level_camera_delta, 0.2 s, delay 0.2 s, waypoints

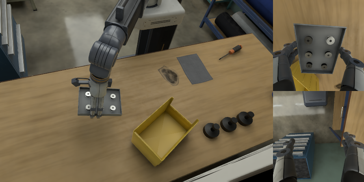R -378 434 873, 0 100 0, 35 0 -94, 126, tips 0 -75 146, 12 74 147, -12 74 147. L -78 638 354, -15 99 -2, -12 0 99, 108, tips 0 64 146, 12 -62 147, -12 -62 147. Camera 1659, 10 84 53, 99 -12 0

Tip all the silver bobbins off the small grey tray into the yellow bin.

R500500500500500500500 L587483444497483513485t500461499i500531500m500531500
